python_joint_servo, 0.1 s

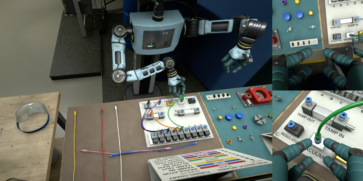R joints 58 13 -80 117 26 -89 153, 416 97 934, 56 31 -77, 49 -87 1, 18, tips 18 -17 131, 19 17 131, -19 18 131, -19 -17 131. L joints 124 62 -92 98 -72 109 -59, 448 303 1177, 11 -2 -99, -15 -99 0, 17, tips 18 17 131, 19 -17 131, -19 -17 131, -19 17 131. Torso joints 686. Base. Camera 933 -291 1786, -56 11 -82, 16 99 3
right.servo_j([1.016, 0.224, -1.390, 2.048, 0.452, -1.551, 2.677])
right.gripper.move(0.018)
right.move_thumb(0.018, -0.017, 0.131)
right.move_index(0.019, 0.017, 0.131)
right.move_middle(-0.019, 0.018, 0.131)
right.move_ring(-0.019, -0.017, 0.131)
left.servo_j([2.165, 1.079, -1.604, 1.719, -1.265, 1.908, -1.025])
left.gripper.move(0.017)
left.move_thumb(0.018, 0.017, 0.131)
left.move_index(0.019, -0.017, 0.131)
left.move_middle(-0.019, -0.017, 0.131)
left.move_ring(-0.019, 0.017, 0.131)
torso.move(0.686)
base.move(0.000, 0.000, 0.000)

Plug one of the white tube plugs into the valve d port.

right.servo_j([1.081, 0.182, -1.267, 2.123, 0.661, -1.759, 2.676])
right.move_index(0.019, 0.018, 0.131)
left.servo_j([2.165, 1.080, -1.604, 1.719, -1.266, 1.907, -1.026])
left.move_middle(-0.019, -0.016, 0.131)
